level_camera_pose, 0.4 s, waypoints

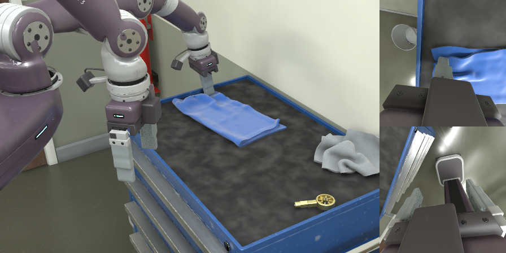R -120 483 754, 0 100 0, -30 0 -95, 94. L 16 685 1426, 16 98 7, 44 -1 -90, 0. Camera 708, -3 49 87, 100 6 0
R470621438500600500470500405094 L504671606516598507544499410000

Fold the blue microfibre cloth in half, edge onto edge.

L504669606
